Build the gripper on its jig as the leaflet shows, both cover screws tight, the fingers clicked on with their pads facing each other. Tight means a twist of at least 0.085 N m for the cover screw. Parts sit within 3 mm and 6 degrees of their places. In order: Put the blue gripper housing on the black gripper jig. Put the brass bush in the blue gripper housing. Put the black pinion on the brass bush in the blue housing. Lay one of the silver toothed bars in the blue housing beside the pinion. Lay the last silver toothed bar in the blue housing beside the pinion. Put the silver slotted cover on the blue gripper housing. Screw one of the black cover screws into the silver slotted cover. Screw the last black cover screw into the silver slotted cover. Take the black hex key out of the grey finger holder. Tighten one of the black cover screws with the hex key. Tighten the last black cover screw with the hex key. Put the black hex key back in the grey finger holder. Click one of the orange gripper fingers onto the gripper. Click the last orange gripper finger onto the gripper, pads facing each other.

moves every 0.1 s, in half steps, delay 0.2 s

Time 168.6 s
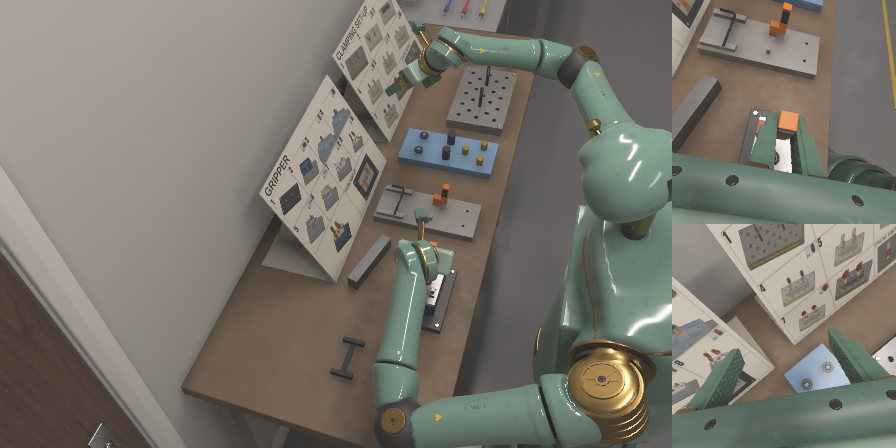C549 R531744577457577547574500567090e626716547 L540769463525571566594500465015e516745357

hold
L501506499
L501512499499500499500
L500514497
L500510500
L500510500
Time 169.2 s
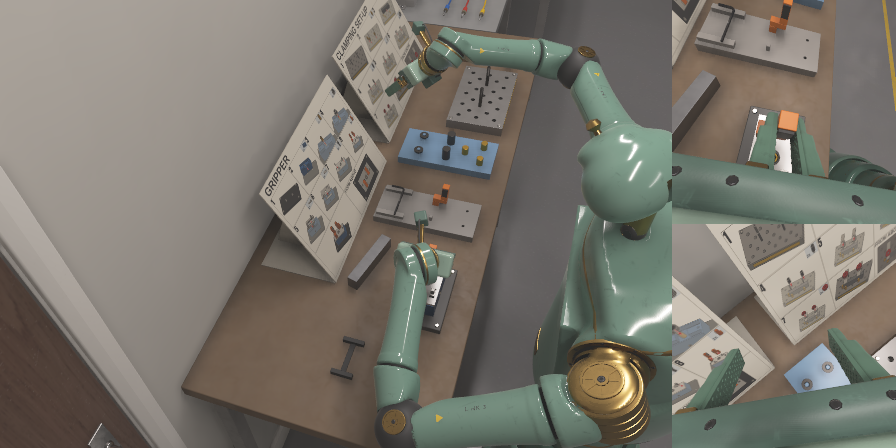C549 R531744577457577547574500567090e626716547 L540771463525571566594499465015e516746357

L501508499
L501506499
hold
hold
hold
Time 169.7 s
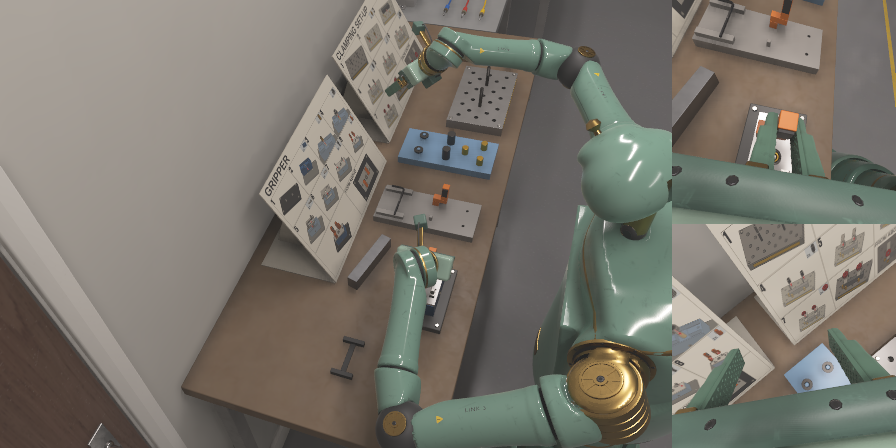C549 R531744577457577547574500567090e626716547 L540773463525571566594499465015e517747357

L501508499
L501516499
L500516500
L500510500
L500508500
hold
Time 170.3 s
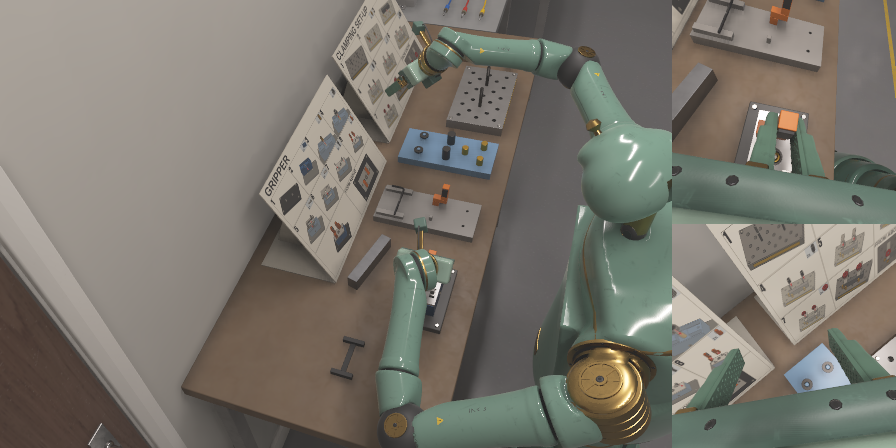C549 R531744577457577547574500567090e626716547 L540776463525571566594500465015e517748356

hold
L500502500
L500498500
L500496500
hold
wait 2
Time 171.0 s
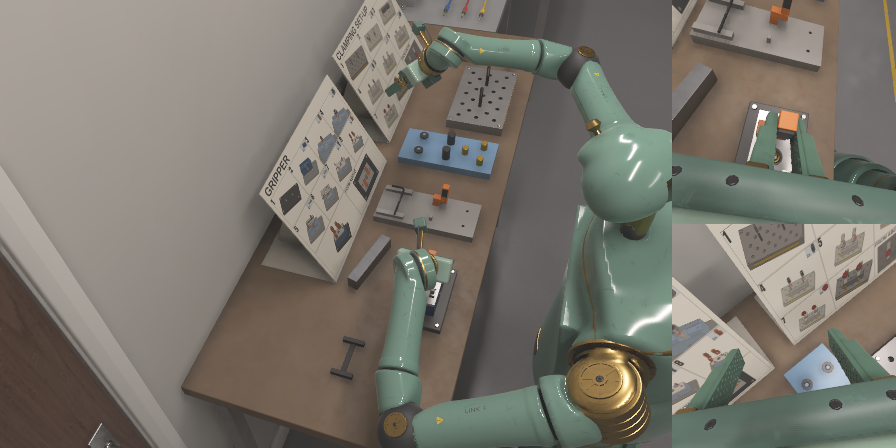C549 R531745577457577547574500567090e626716547 L540776463525571566594499465015e517748356

L501496499501500501514
L501496499501500501510
L500496497
L500482500
L500464500
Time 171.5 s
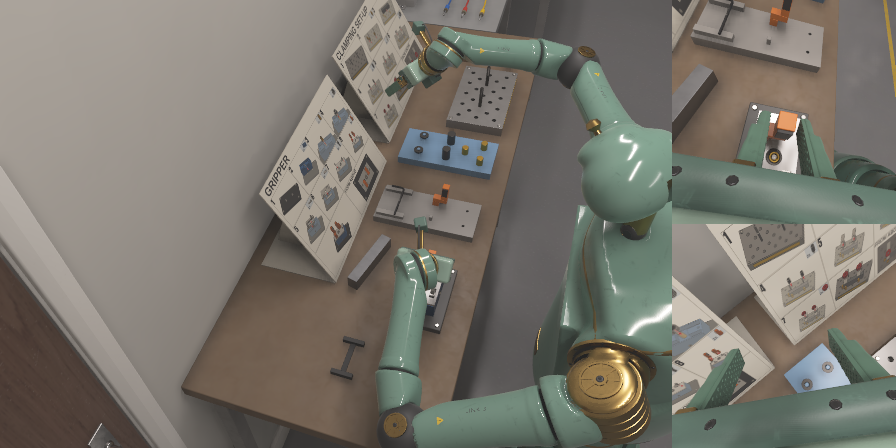C549 R531744577457577547574500567090e626716547 L540775463525571566594500465029e517748356

L501450499
L500448494500498500540
L496460473507496496540e500500469
L490478445517492494540e512526427
L485490419524490493526e526540387
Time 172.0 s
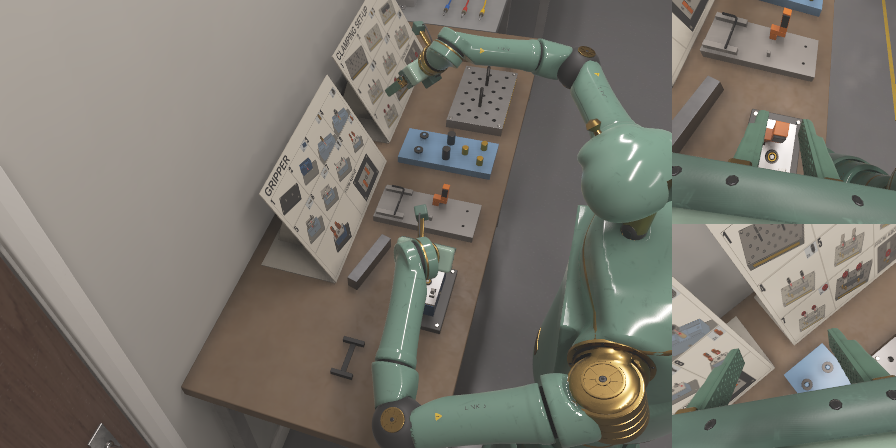C549 R531745577457577547574500567090e626716547 L540764461524569568594499467064e515743354

L482494405527488493500e542540369
L481496401527486493500
L481498404527488493500
L484498418525490494500
L488498433521490496500
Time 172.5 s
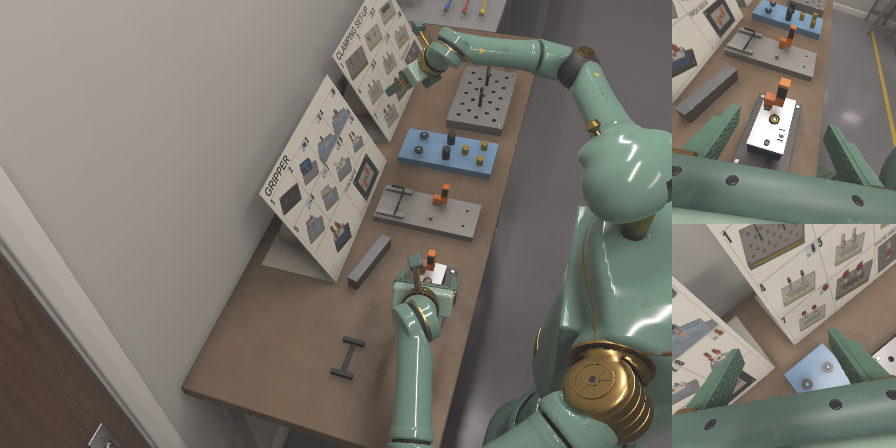C549 R531744577457577547574500567090e626717547 L535762437519550584597500478090e527752321

L492498452514494497500
L493500467509496497500
L496500482506498497500
L497500489504498499500
L499500493
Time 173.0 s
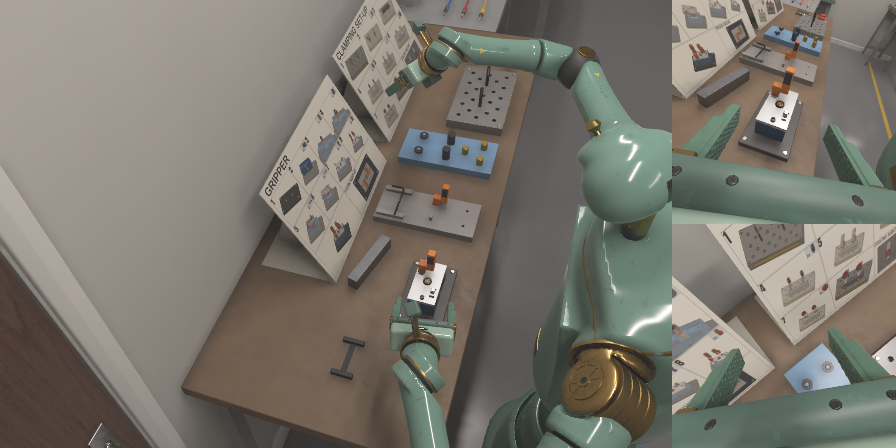C549 R531744577457577547574500567090e626717547 L532761425515539591599500483090e538750305

hold
hold
R501500499
R501506487499498496500
R504524459494492489500
R510548422486484477500e487516499
